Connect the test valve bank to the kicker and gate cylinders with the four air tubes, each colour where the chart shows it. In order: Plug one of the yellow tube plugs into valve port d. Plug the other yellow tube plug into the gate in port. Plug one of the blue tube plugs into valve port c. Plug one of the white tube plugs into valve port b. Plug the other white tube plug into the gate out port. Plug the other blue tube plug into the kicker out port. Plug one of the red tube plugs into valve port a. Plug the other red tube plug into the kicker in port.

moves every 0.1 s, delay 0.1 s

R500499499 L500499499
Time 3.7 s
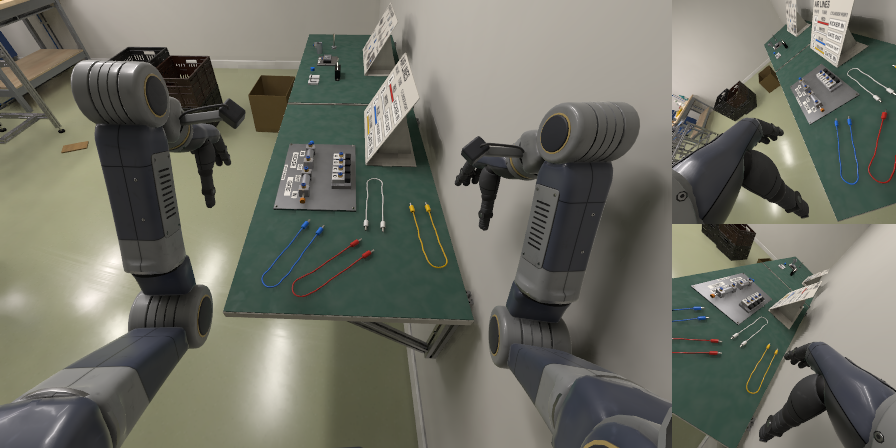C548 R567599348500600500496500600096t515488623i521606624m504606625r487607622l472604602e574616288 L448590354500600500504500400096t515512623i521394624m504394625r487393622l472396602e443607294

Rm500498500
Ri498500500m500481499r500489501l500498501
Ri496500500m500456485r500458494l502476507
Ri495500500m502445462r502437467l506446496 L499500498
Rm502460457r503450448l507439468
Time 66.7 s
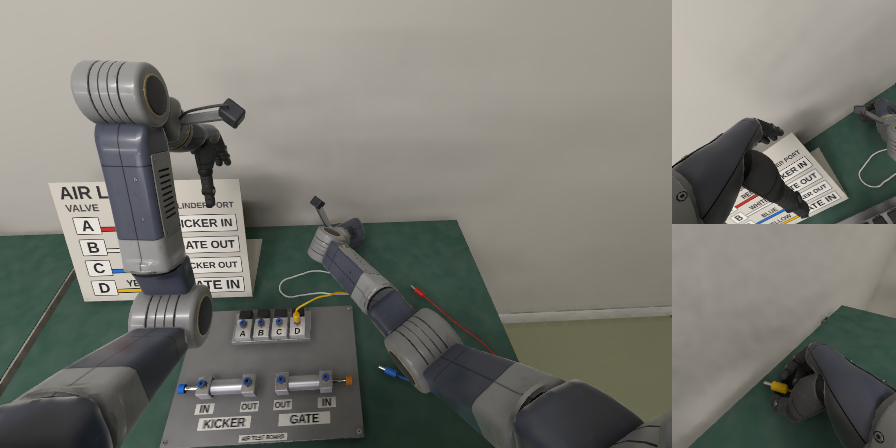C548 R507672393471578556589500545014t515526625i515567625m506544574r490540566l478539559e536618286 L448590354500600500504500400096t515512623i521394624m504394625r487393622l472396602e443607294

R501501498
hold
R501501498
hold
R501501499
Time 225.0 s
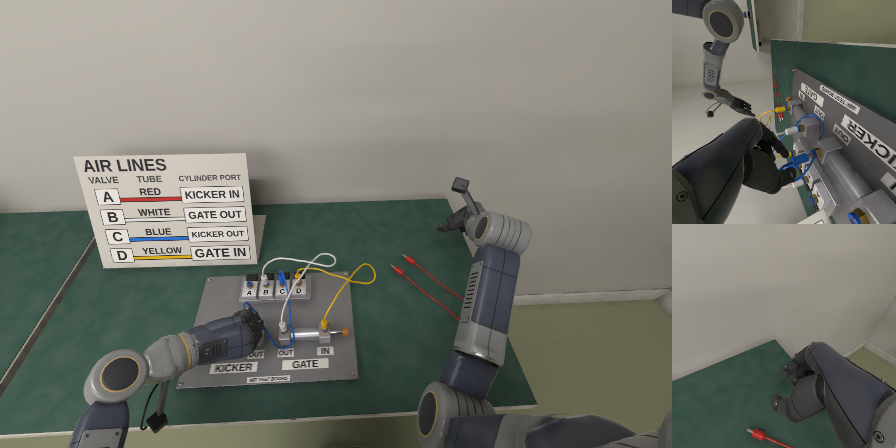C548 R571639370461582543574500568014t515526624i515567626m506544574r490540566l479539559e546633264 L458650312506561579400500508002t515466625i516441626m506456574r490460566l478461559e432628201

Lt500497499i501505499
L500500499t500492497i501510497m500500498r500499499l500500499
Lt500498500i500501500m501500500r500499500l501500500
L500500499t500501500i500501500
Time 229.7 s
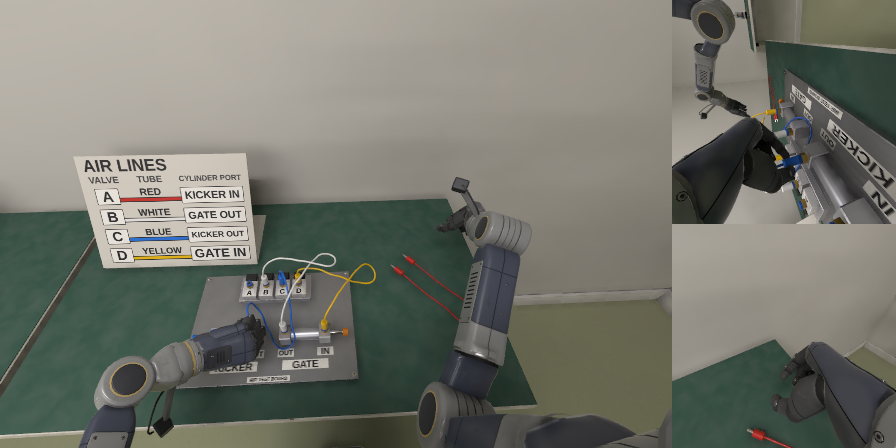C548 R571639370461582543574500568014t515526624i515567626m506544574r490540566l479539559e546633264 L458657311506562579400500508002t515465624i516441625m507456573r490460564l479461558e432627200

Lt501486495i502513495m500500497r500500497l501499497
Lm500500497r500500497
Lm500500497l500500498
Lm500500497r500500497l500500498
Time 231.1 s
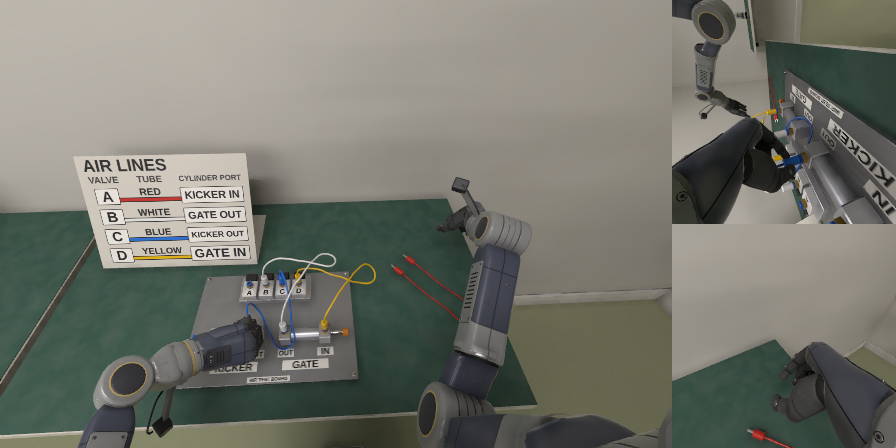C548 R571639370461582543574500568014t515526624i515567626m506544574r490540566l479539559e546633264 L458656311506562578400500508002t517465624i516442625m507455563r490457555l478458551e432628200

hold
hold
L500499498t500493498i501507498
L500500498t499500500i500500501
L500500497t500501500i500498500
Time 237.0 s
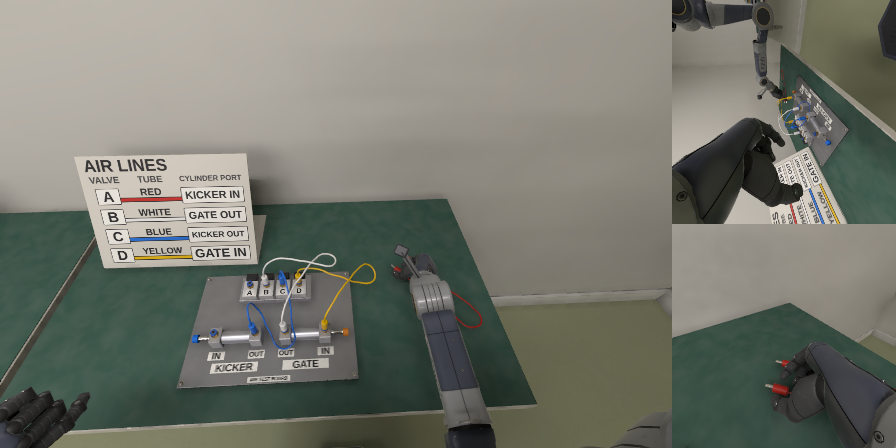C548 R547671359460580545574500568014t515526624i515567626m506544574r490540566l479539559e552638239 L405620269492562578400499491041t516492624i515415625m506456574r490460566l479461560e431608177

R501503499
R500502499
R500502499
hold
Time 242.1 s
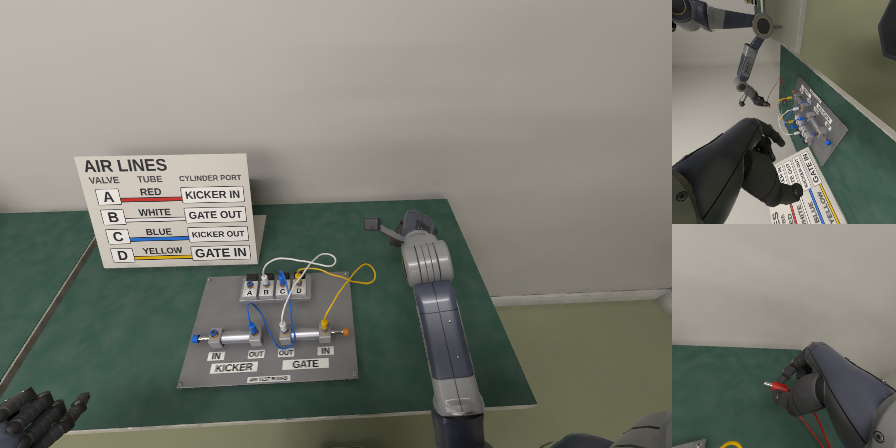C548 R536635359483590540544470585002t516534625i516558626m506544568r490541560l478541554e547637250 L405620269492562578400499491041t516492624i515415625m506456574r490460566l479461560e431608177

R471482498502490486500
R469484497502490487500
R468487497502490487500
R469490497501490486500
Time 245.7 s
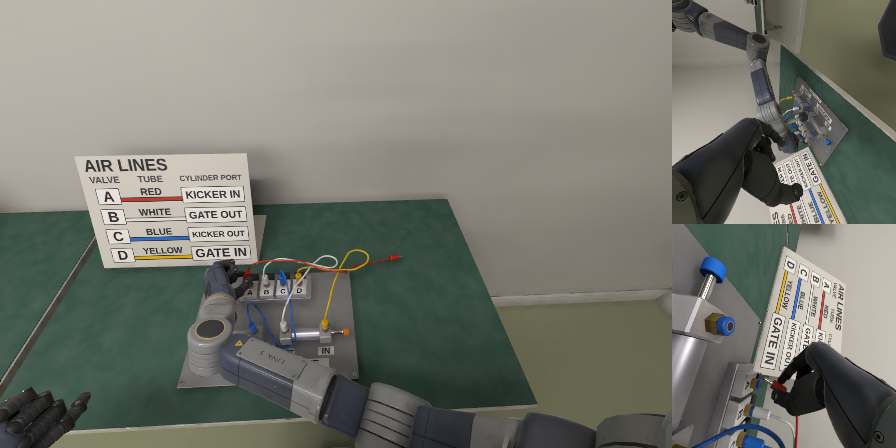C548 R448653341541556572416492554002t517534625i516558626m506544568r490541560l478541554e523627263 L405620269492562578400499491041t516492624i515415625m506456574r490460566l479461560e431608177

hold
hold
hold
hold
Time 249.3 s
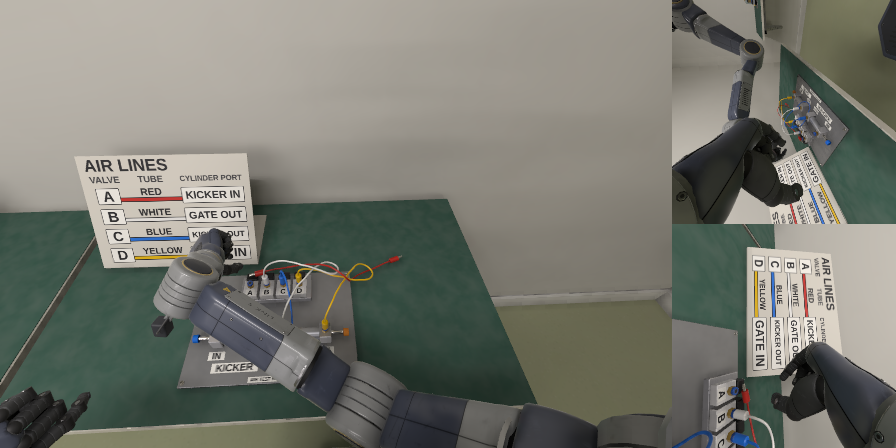C548 R446637342535584542429494570010t515529624i515565625m507543575r490540566l479539559e513618268 L405620269492562578400499491041t516492624i515415625m506456574r490460566l479461560e431608177

R503492509488507509500
R503494509488507508500
R503495509488507508500
R504495509489507509500
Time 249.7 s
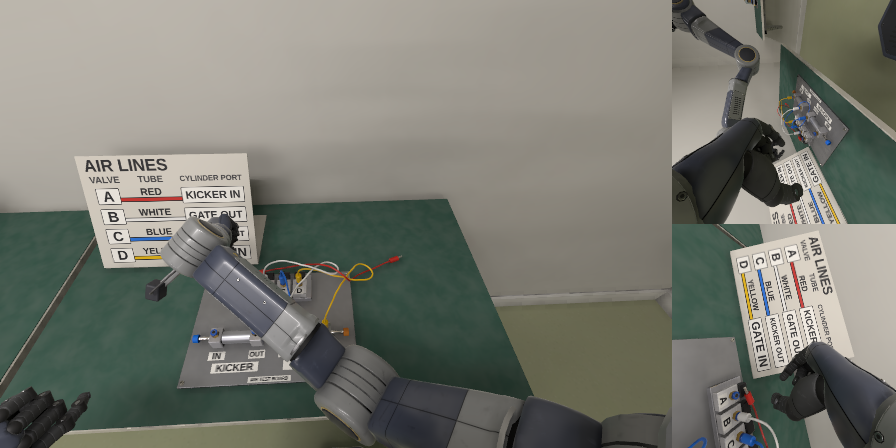C548 R447635346527594522438499578010t515529624i515565625m507543575r490540566l479539559e509612272 L405620269492562578400499491041t516492624i515415625m506456574r490460566l479461560e431608177

R504496510489507509500
R504497510488507509500
R503497509488507509500
R503499508488506508500
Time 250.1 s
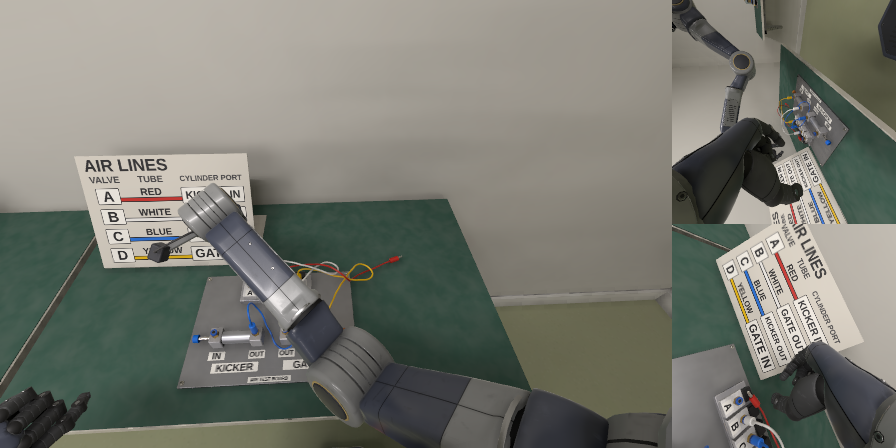C548 R447634350515599503446506584010t515529624i515565625m507543575r490540566l479539559e508607277 L405620269492562578400499491041t516492624i515415625m506456574r490460566l479461560e431608177

R503501508488506508500
R504502509488507509500
R504504509489507509500
R504507509489507509500
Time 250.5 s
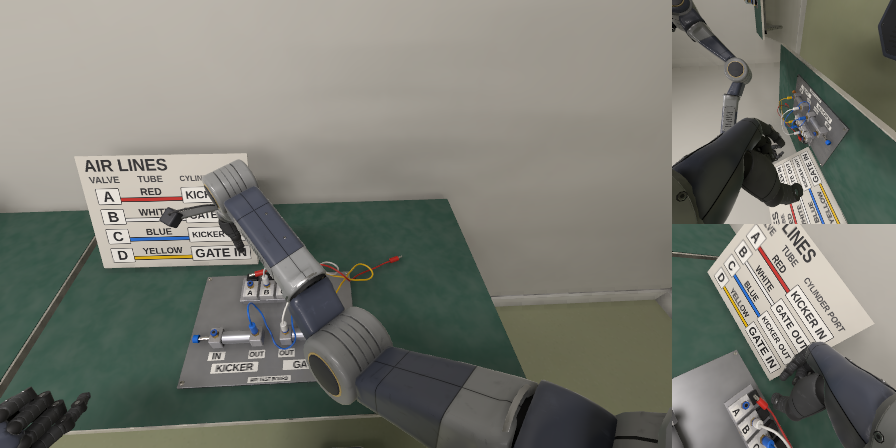C548 R448635353501599483453515587010t515529624i515565625m507543575r490540566l479539559e508602282 L405620269492562578400499491041t516492624i515415625m506456574r490460566l479461560e431608177

R504509509488507509500
R504510509488507509500
R504511507489507509500
R504512506489507509500
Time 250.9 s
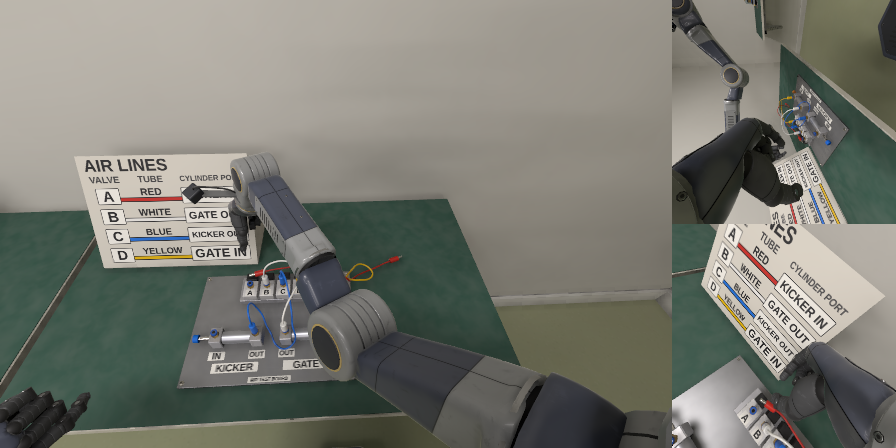C548 R448639356486593467460526588010t515529624i515565625m507543575r490540566l479539559e509598287 L405620269492562578400499491041t516492624i515415625m506456574r490460566l479461560e431608177

R505514505488507508500
R507515503489506508500
R509517500491506508500
R510519496492505506500
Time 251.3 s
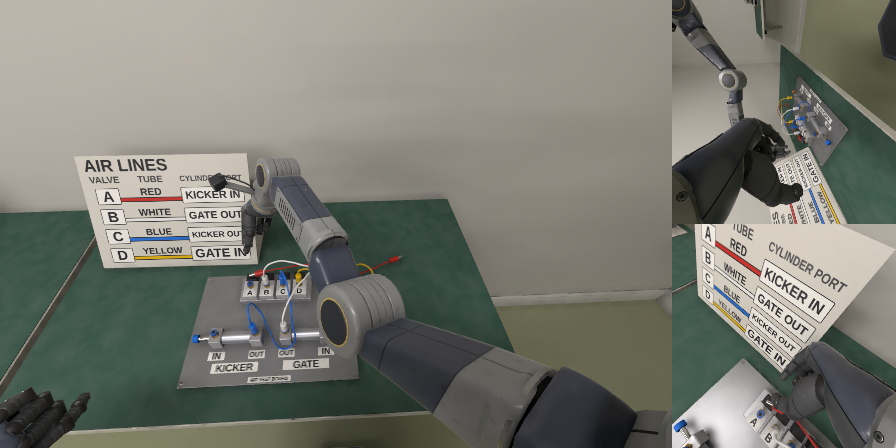C548 R450645358471584454465536586010t515529624i515565625m507543575r490540566l479539559e513597290 L405620269492562578400499491041t516492624i515415625m506456574r490460566l479461560e431608177

R512521493493504505500
R512520491495503504500
R510516491497502502500
R507510494498501502500
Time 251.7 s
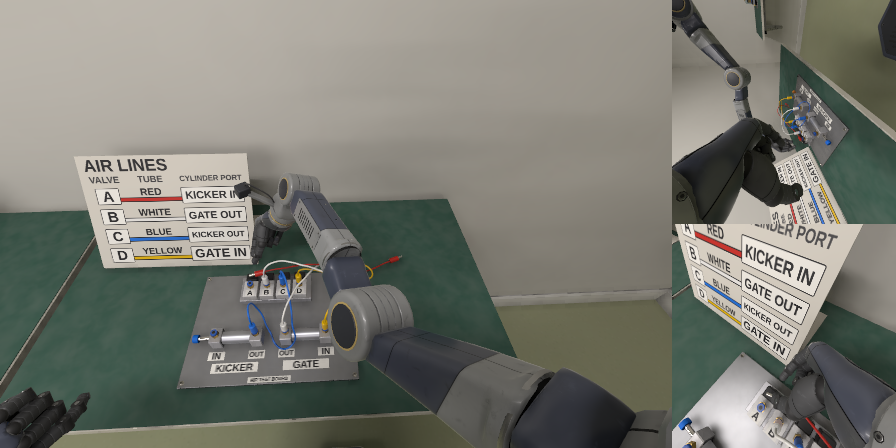C548 R454654355463577448467542585010t515529624i515565625m507543575r490540566l479539559e515603288 L405620269492562578400499491041t516492624i515415625m506456574r490460566l479461560e431608177

R504504497
hold
hold
hold
R502501498
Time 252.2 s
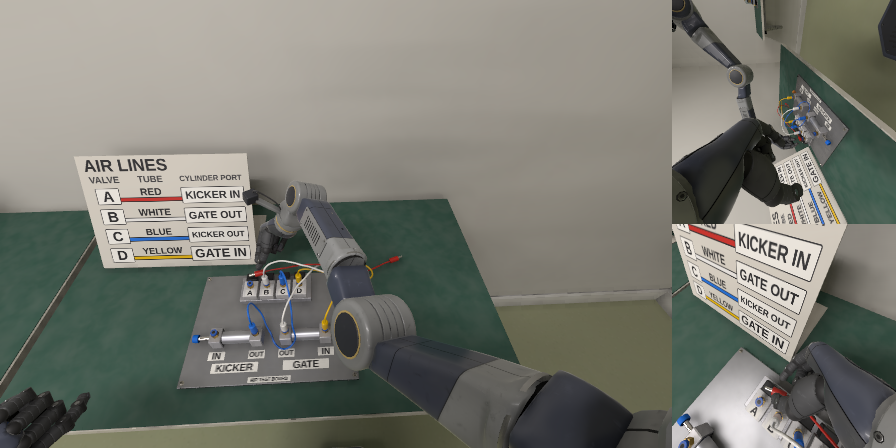C548 R455656354461575447467542584010t515529624i515565625m507543575r490540566l479539559e516604288 L405620269492562578400499491041t516492624i515415625m506456574r490460566l479461560e431608177

R502503496
R502505495
R502505496
R502504497
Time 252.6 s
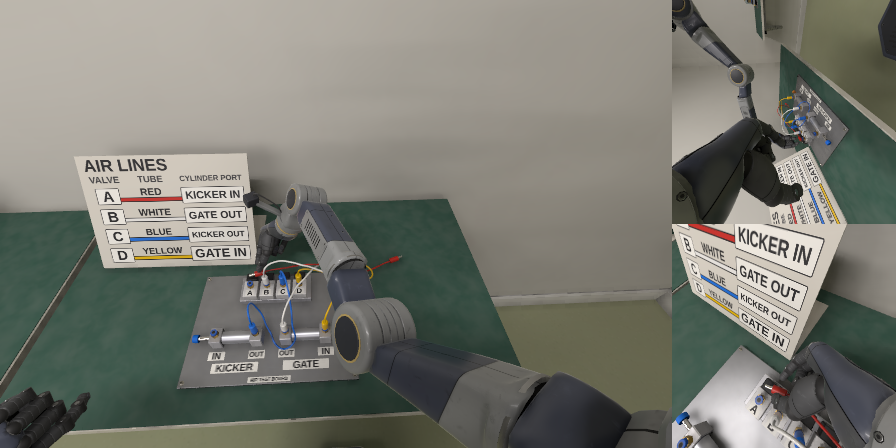C548 R455658353461575447467542584010t515529624i515565625m507543575r490540566l479539559e516606286 L405620269492562578400499491041t516492624i515415625m506456574r490460566l479461560e431608177

R502504497
R502504497
R502504496
R501504496
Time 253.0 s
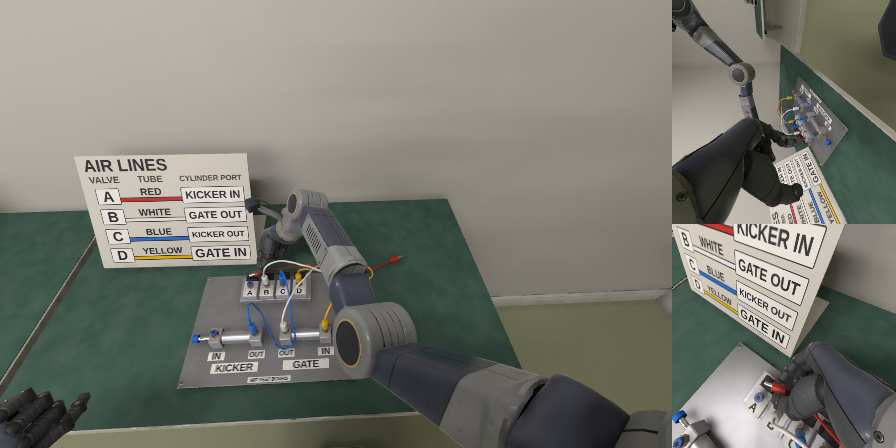C548 R456660352461576447467542584010t515529624i515565625m507543575r490540566l479539559e516607285 L405620269492562578400499491041t516492624i515415625m506456574r490460566l479461560e431608177

R501504497
R502503498
R502502498
R501501498
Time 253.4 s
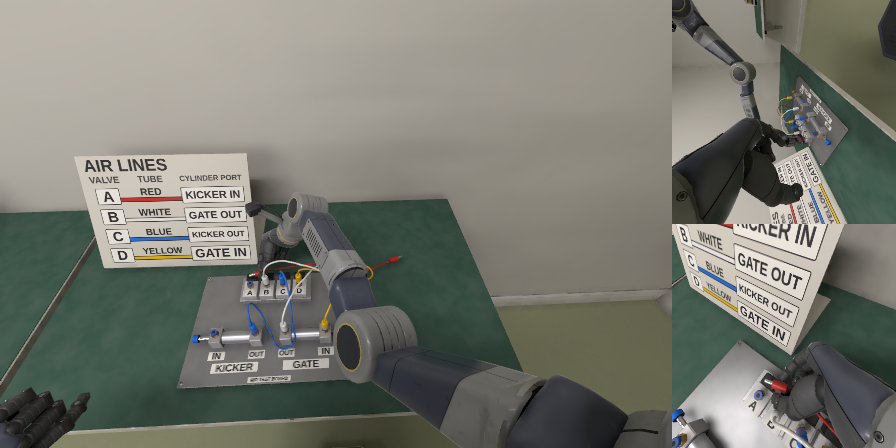C548 R456662351461575447467542584010t515529624i515565625m507543575r490540566l479539559e517608285 L405620269492562578400499491041t516492624i515415625m506456574r490460566l479461560e431608177

R501501498
hold
hold
Rt500502500i500499500
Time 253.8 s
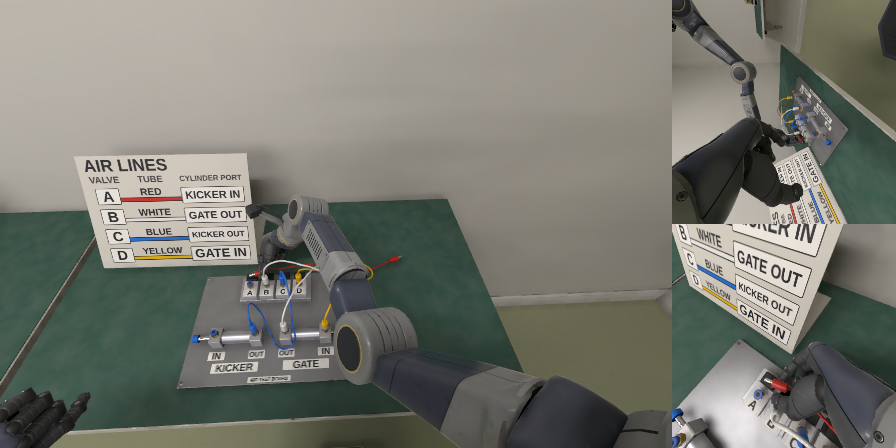C548 R456662351461575447467542584010t515529624i515565625m507543575r490540566l479539559e517608285 L405620269492562578400499491041t516492624i515415625m506456574r490460566l479461560e431608177

R501500500t500505500i500496500
Rt500505500
R501500501t500504500i501495500
Rt500504500i501495500
Rt500504500i501495500
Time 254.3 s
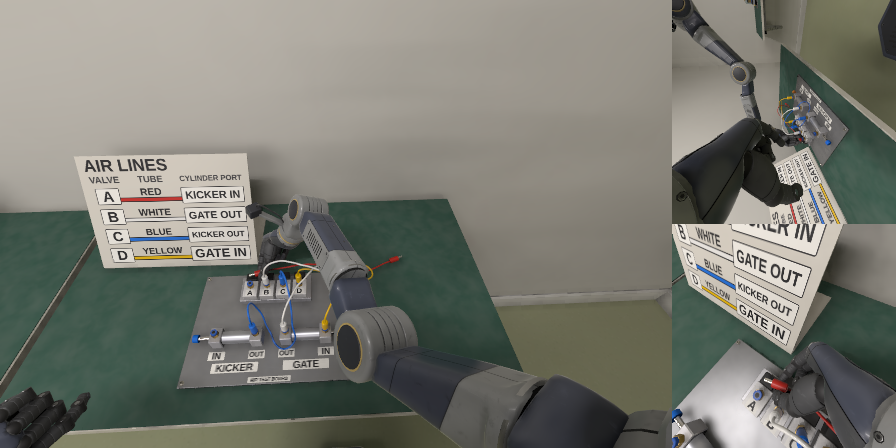C548 R456663352461575447467542584003t515533624i516560625m507543575r490540566l479539559e517608285 L405620269492562578400499491041t516492624i515415625m506456574r490460566l479461560e431608177

Rt500502499i500498499
R500499499t500506498i500494498m500500498r500500499l500500499
Rt501509497i501492497m500500497r500500497l501500497
Rm500500497
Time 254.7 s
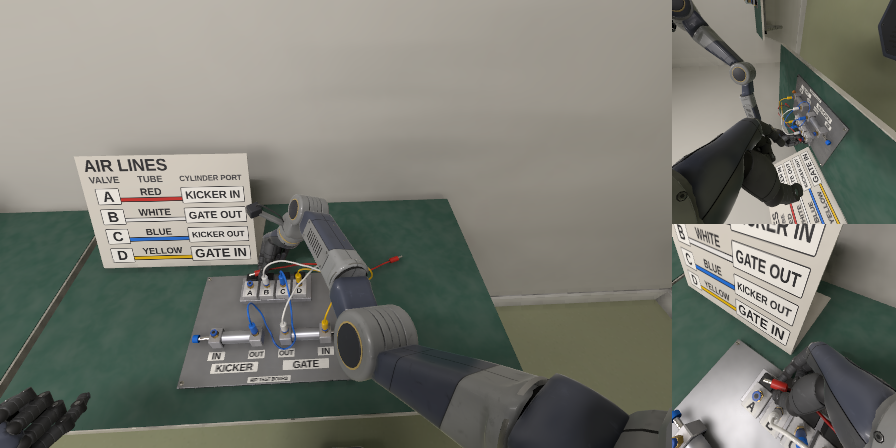C548 R456663352461575447467542584002t515534624i516559625m507543574r490540565l479539559e517608285 L405620269492562578400499491041t516492624i515415625m506456574r490460566l479461560e431608177

Rm500500497r500500497l501501497
Ri501492498m500500497r500500497l501500497
Rm500500497l500500498
Rm500500497r500500497l500500498
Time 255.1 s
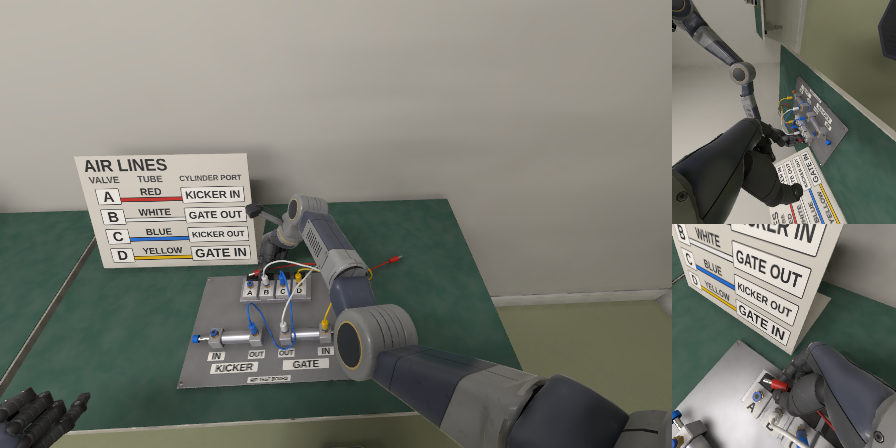C548 R456663352461575447467542584001t515535624i516559625m507544570r490540561l480539555e517608285 L405620269492562578400499491041t516492624i515415625m506456574r490460566l479461560e431608177

hold
R501497500m500500497r500501497l500501498
R501495501
R499491503m500500497
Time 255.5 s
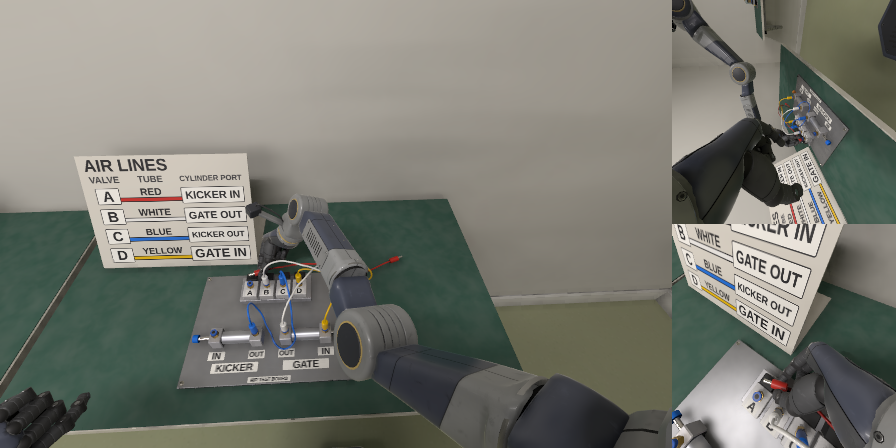C548 R456662352461575447467542584001t515535624i516558626m507544567r490541558l479540553e517607286 L405620269492562578400499491041t516492624i515415625m506456574r490460566l479461560e431608177

R497486505m500500497r499501499l500501499
R495482505502499499500
R493479504504497498500
R491481499508494496500m500501499r500501499l500501499
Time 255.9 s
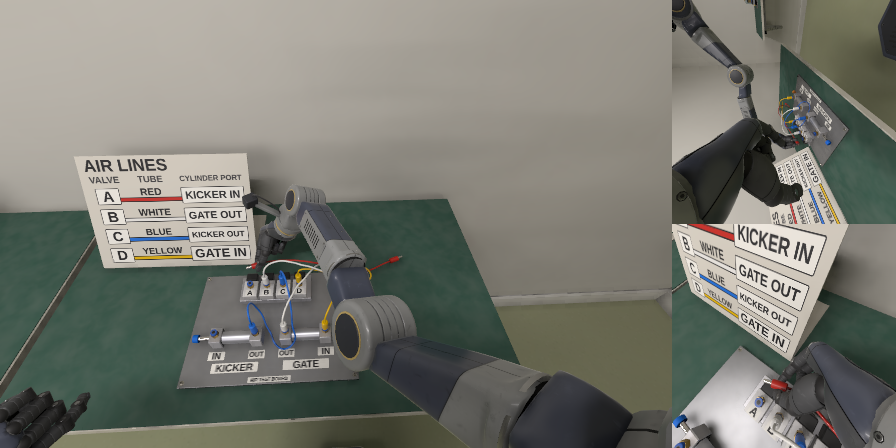C548 R454656354463577448466541585001t515535624i516558626m507544563r490541557l479541552e515603288 L405620269492562578400499491041t516492624i515415625m506456574r490460566l479461560e431608177

R490484497511492494500
R489487495512491494500
R488488496513491494500
R488490495513491494500
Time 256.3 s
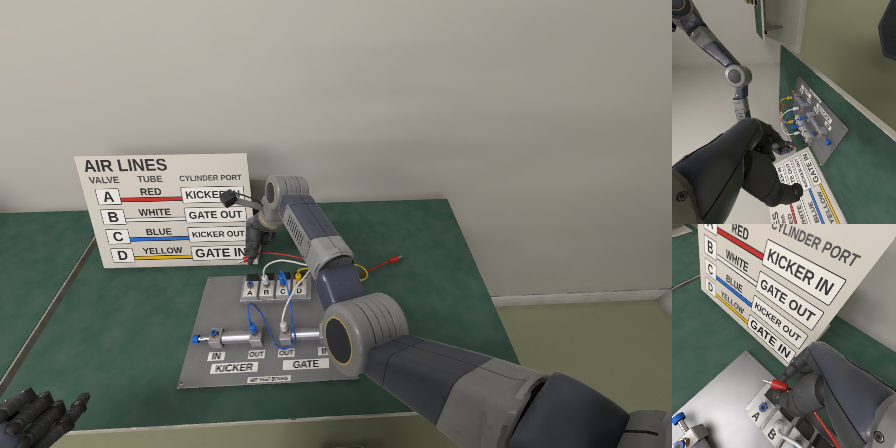C548 R449650354475587458459530586002t515535624i516558626m507545563r490542556l478542551e512603285 L405620269492562578400499491041t516492624i515415625m506456574r490460566l479461560e431608177

R489490495512491494500
R490491495512491494500e491499491
R491492495513491494500
R492493495513491494500
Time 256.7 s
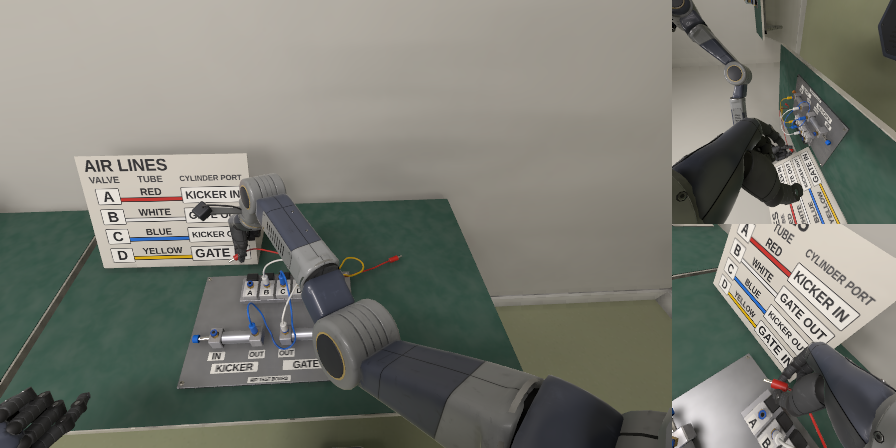C548 R445646353489596472450518584002t515535624i516558626m507545563r490542556l478542551e508604281 L405620269492562578400499491041t516492624i515415625m506456574r490460566l479461560e431608177

R493494495512491494500
R494494494512491494500
R494495493512491494500
R495496492512491494500
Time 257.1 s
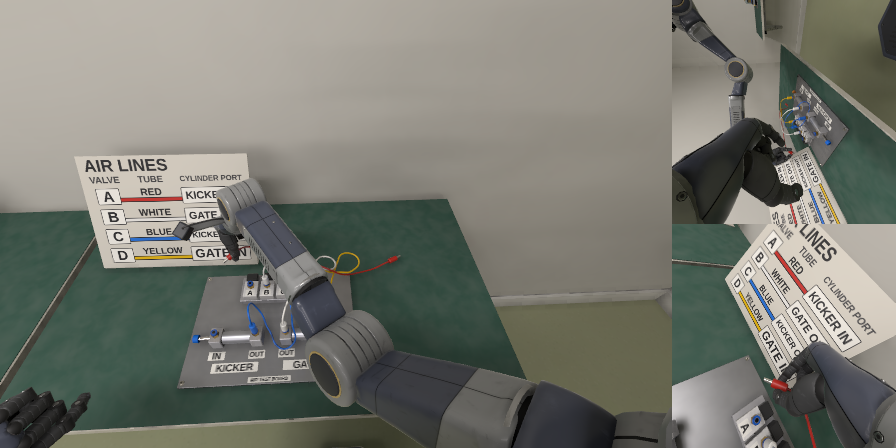C548 R442644352501600490440508579002t515535624i516558626m507545563r490542556l478542551e508606278 L405620269492562578400499491041t516492624i515415625m506456574r490460566l479461560e431608177

R495495492513491494500
R496496491513491494500
R496496491512491494500
R497497491512491494500
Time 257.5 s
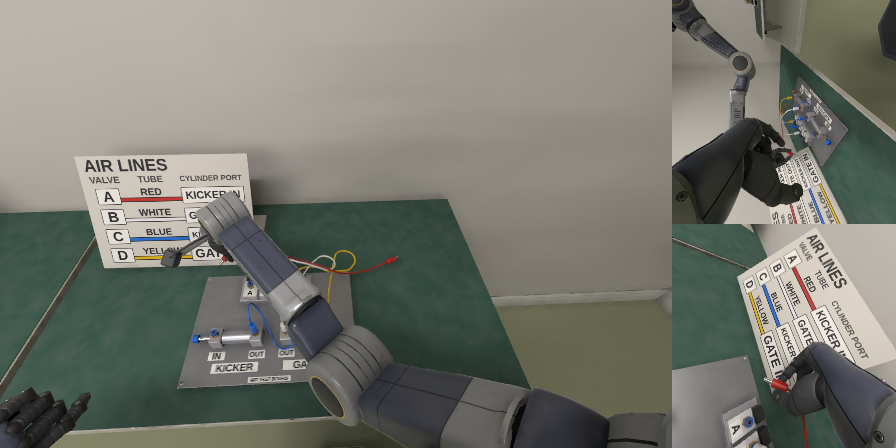C548 R440643349510599510430500571002t515535624i516558626m507545563r490542556l478542551e509610274 L405620269492562578400499491041t516492624i515415625m506456574r490460566l479461560e431608177

R498497491513491494500
R499499491512491494500
R500499492512491494500
R501500492513491494500
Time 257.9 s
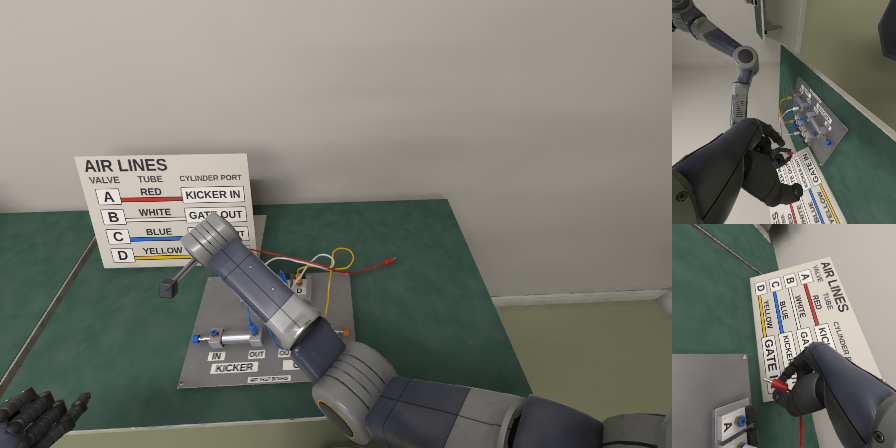C548 R439642347517594530420495560002t515535624i516558626m507545563r490542556l478542551e511615270 L405620269492562578400499491041t516492624i515415625m506456574r490460566l479461560e431608177

R502501492512491494500
R505502492512491494500
R507502493513491494500
R509504494513492494500
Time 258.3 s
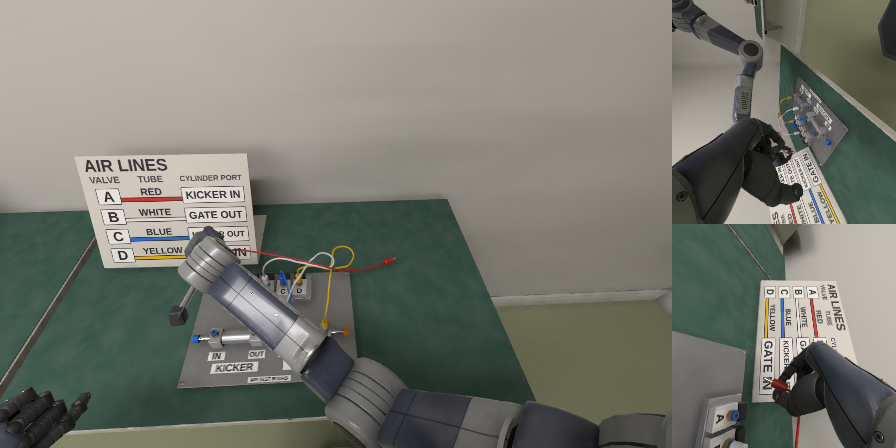C548 R440642344520585550412493547002t515535624i516558626m507545563r490542556l478542551e517621266 L405620269492562578400499491041t516492624i515415625m506456574r490460566l479461560e431608177

R510505494512492494500
R511506494512491493500
R512506494512491493500
R513507495513491494500
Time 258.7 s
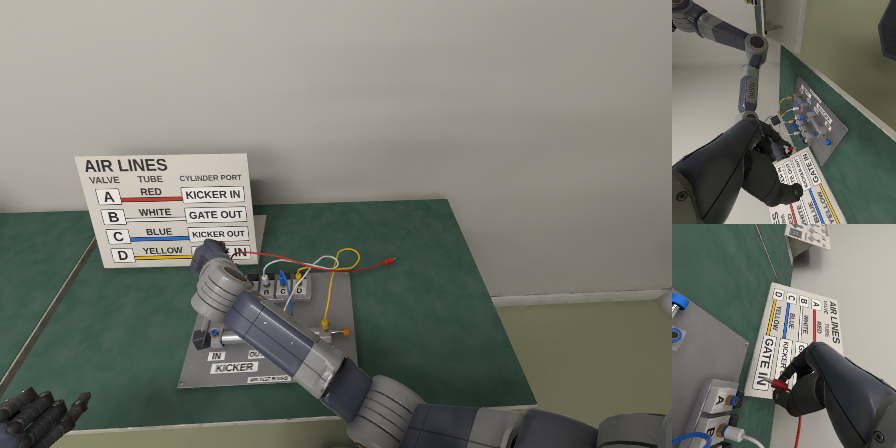C548 R444644343520572567406494534002t515535624i516558626m507545563r490542556l478542551e525627263 L405620269492562578400499491041t516492624i515415625m506456574r490460566l479461560e431608177

R512509495512491495500
R511513496510493495500
R510516498508495496500
R508515498506496497500
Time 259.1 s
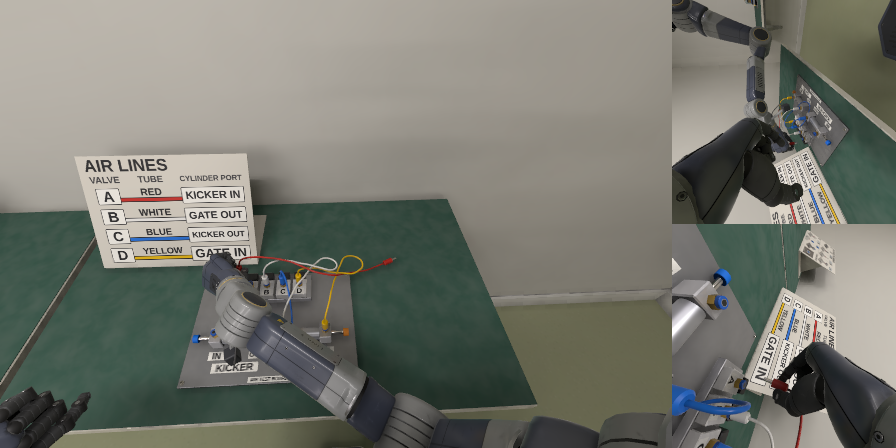C548 R448649342516558580402497522002t515535624i516558626m507545563r490542556l478542551e533632258 L405620269492562578400499491041t516492624i515415625m506456574r490460566l479461560e431608177

R506512498504497498500
R504507499
hold
hold
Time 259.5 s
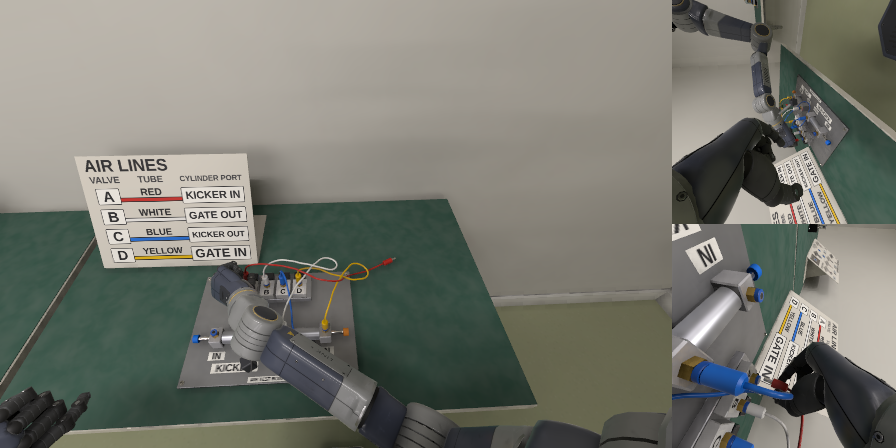C548 R450653341515554583402498518002t515535624i516558626m507545563r490542556l478542551e535633257 L405620269492562578400499491041t516492624i515415625m506456574r490460566l479461560e431608177

hold
hold
hold
R501500500502500499500
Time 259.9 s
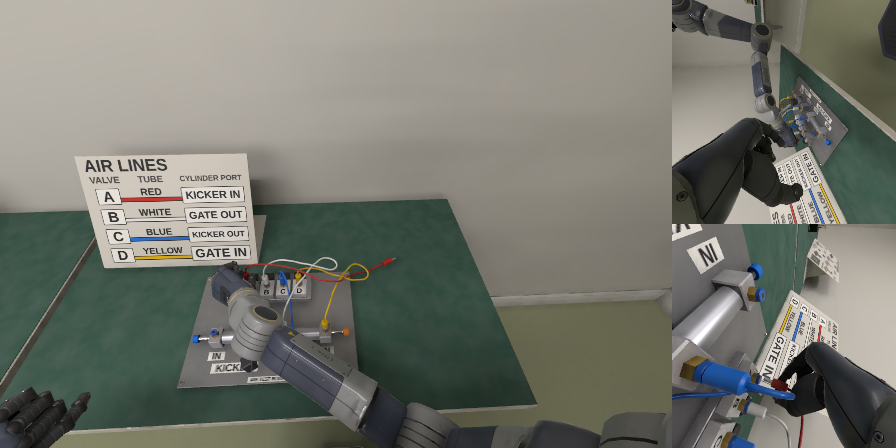C548 R450653342515554583402499518002t515535624i516558626m507545563r490542556l478542551e535633257 L405620269492562578400499491041t516492624i515415625m506456574r490460566l479461560e431608177

R501501500503500497500
R501501499504500497500
R501501500504500497500
R501501500504500496500
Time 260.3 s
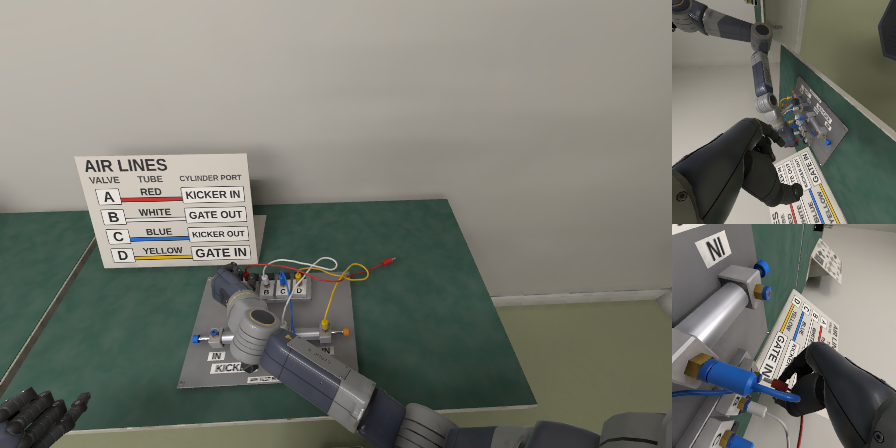C548 R450654342517549586402502518002t515535624i516558626m507545563r490542556l478542551e535633257 L405620269492562578400499491041t516492624i515415625m506456574r490460566l479461560e431608177

R500500500504500497500
hold
R501500499501500499500
hold
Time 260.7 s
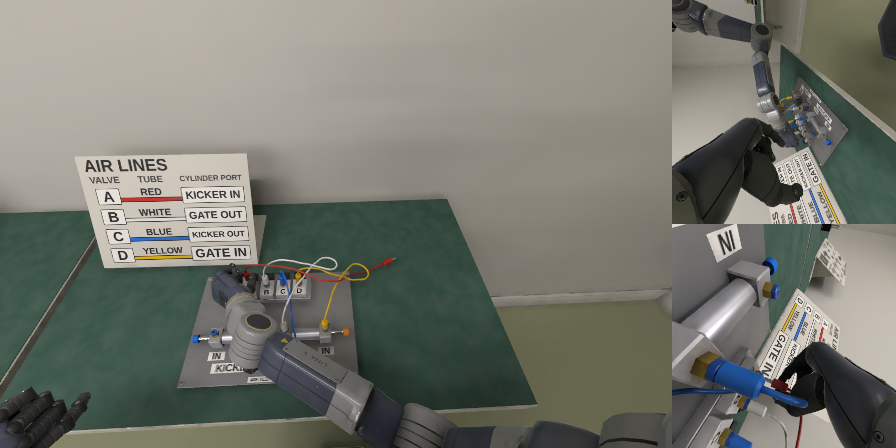C548 R450654342519545587402504519002t515535624i516558626m507545563r490542556l478542551e534633257 L405620269492562578400499491041t516492624i515415625m506456574r490460566l479461560e431608177

hold
hold
hold
hold
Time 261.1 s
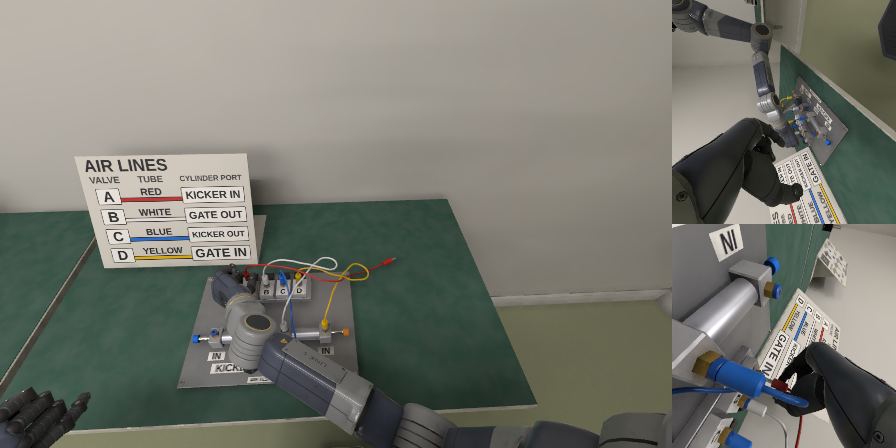C548 R450654342519545588402505519002t515535624i516558626m507545563r490542556l478542551e534633257 L405620269492562578400499491041t516492624i515415625m506456574r490460566l479461560e431608177

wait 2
R501500499
R501501499
R501502499
R501502499
R501502500t500508498i502491497r500501499
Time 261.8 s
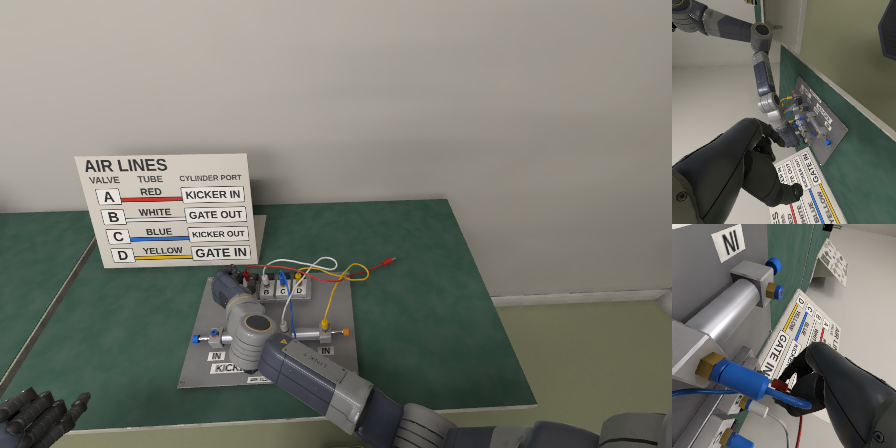C548 R450655342519545588402505519002t515535624i516558626m507545563r490542556l478542551e534633257 L405620269492562578400499491041t516492624i515415625m506456574r490460566l479461560e431608177

R501502500
R501502499
R501502499
R501502499
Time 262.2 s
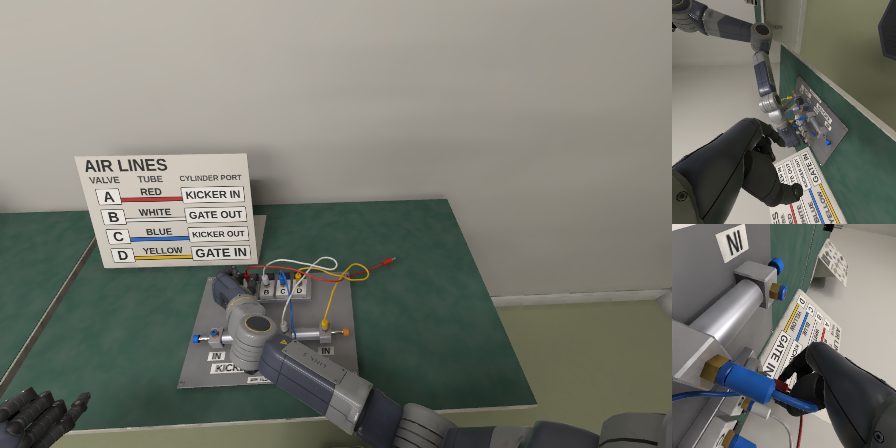C548 R450656342519544588402505519002t515535624i516558625m507545563r490543556l478542551e534633257 L405620269492562578400499491041t516492624i515415625m506456574r490460566l479461560e431608177

R501502499
R501502499
R501503499
R501503500
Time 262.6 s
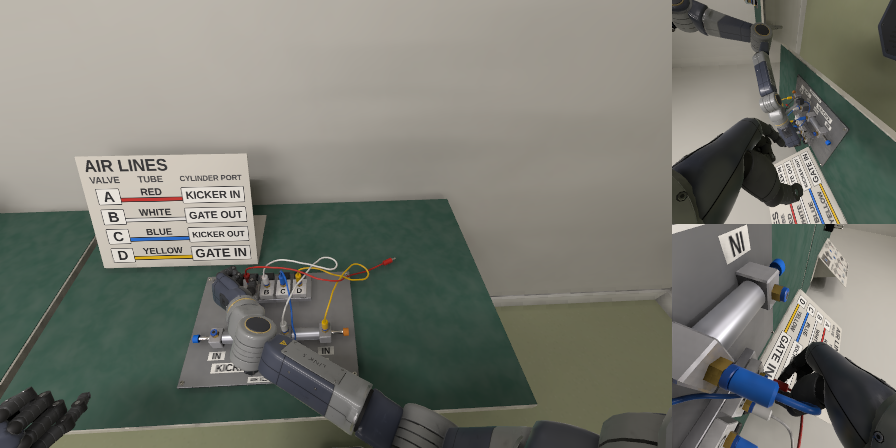C548 R450656342519544588402504519002t514535624i516558625m507545563r490543556l478542551e534633257 L405620269492562578400499491041t516492624i515415625m506456574r490460566l479461560e431608178

hold
R502499499
hold
hold
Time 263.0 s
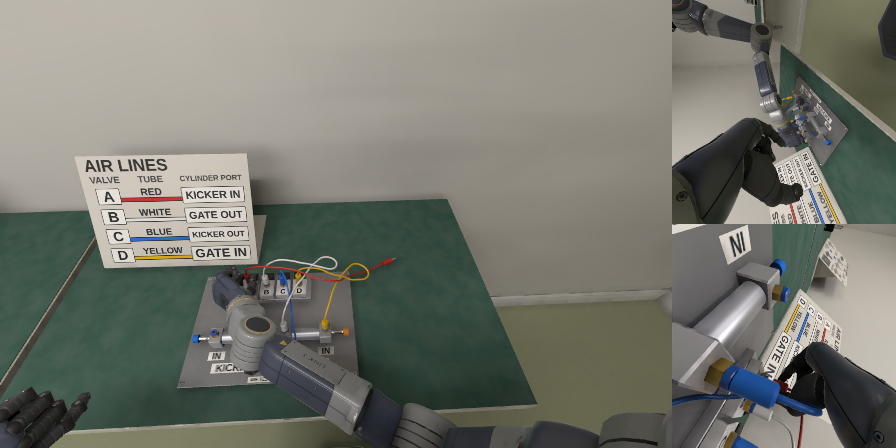C548 R450656342519545588402505519002t515535624i516558625m507545563r490543556l478542551e534633257 L405620269492562578400499491041t516492624i515415625m506456574r490460566l479461560e431608177

hold
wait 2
Rt501504499i500496499
Rt499500500i500499500
Rt500498500i500501500
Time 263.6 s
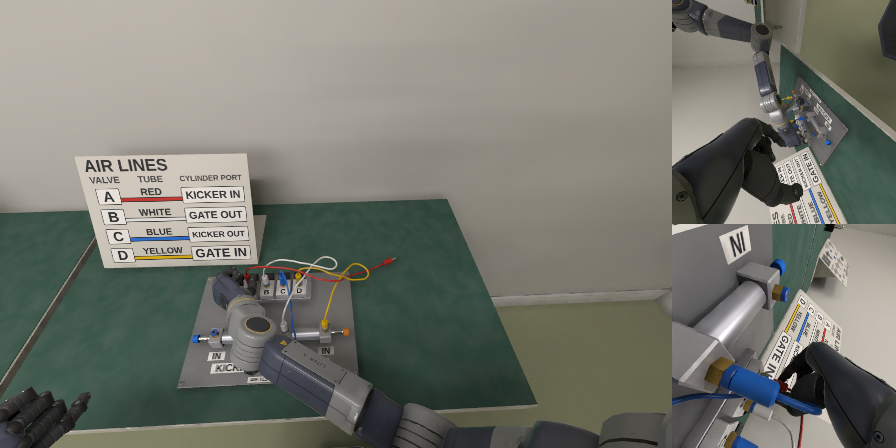C548 R450656342519545588402505519002t515534624i516559626m507545563r490543556l478542551e534633257 L405620269492562578400499491041t516492624i515415625m506456574r490460566l479461560e431608177

Rt500497500i500503500
Rt500497500i500504500
Rt500497500
hold
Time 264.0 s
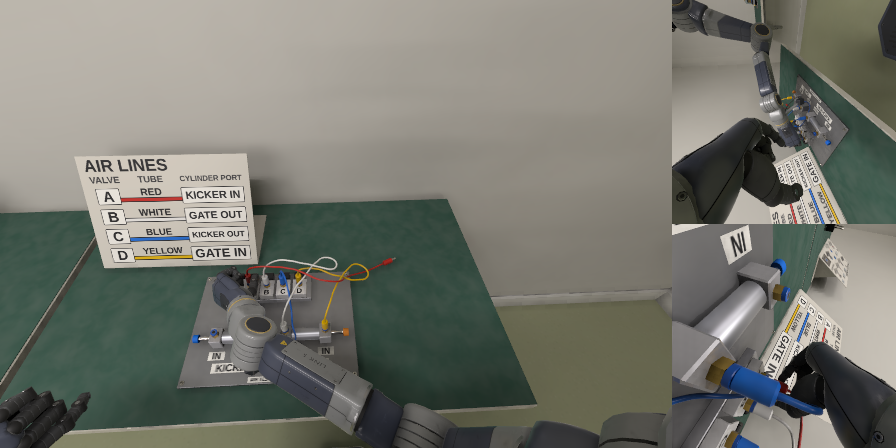C548 R450656342519545587402505519008t515531625i516562626m507545563r490543556l478542551e534633257 L405620269492562578400499491041t516492624i515415625m506456574r490460566l479461560e431608177

Rm500499505r500498504l500498504
Ri499501500m500499504l500499503
Rt500501500m499499508r500498507l501498506
R501498499499500501500l500499503
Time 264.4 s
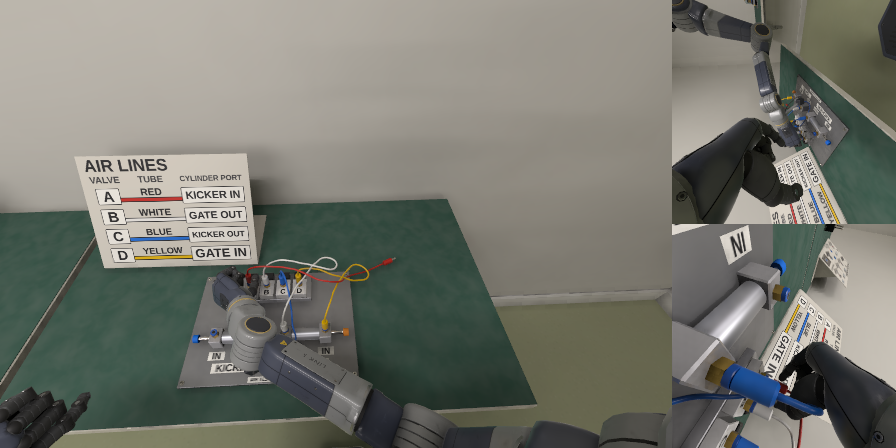C548 R450656342519545588402505519009t515529625i516564626m507544567r490541559l478541554e534633257 L405620269492562578400499491041t516492624i515415625m506456574r490460566l479461560e431608177

R501495499496500502500m500501504r500500504l500500503
R502492500494500503500m500500502r500500502l500500502
R502490500493500503500m500500502r500500502
R501490500493501503500m500500502r500500502l501499502
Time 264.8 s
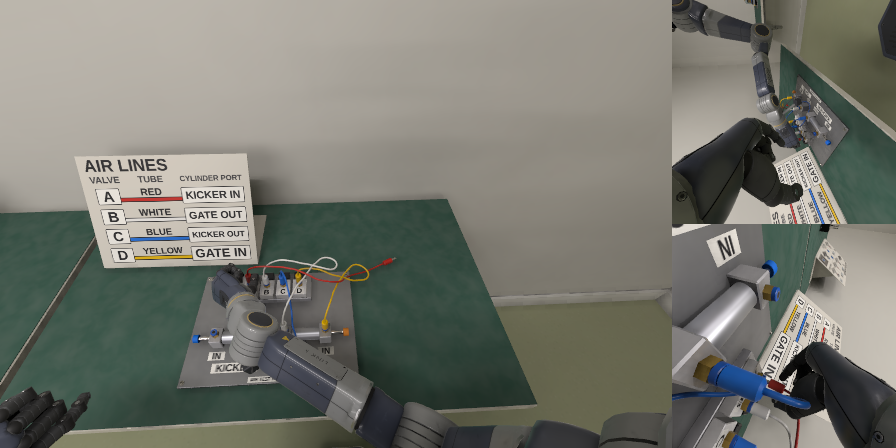C548 R450654342517551584402503518009t515530625i515564626m506543572r490540564l478540558e534633258 L405620269492562578400499491041t516492624i515415625m506456574r490460566l479461560e431608177

R501490500492501504500m500500502
R501491500493500503500
R501493500495500502500
R501495500497500502500
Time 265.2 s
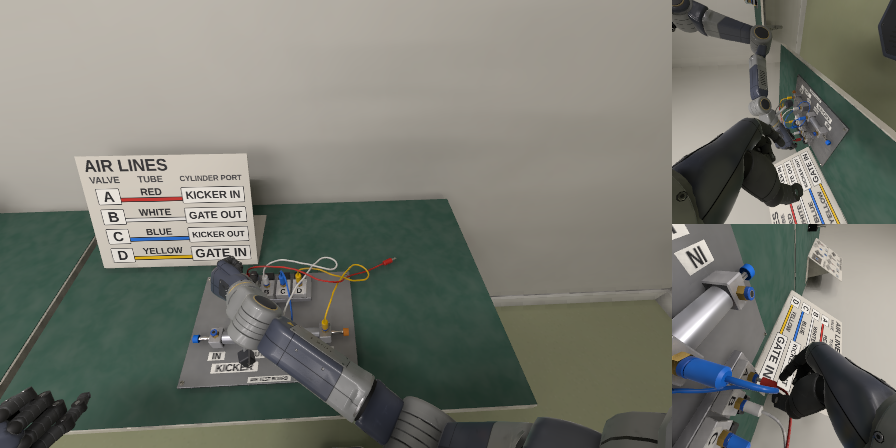C548 R450651342515560579402500519009t515530625i515564626m506543574r490540566l479539559e533632259 L405620269492562578400499491041t516492624i515415625m506456574r490460566l479461560e431608177

hold
hold
hold
R501500498t500506500i500493500
hold
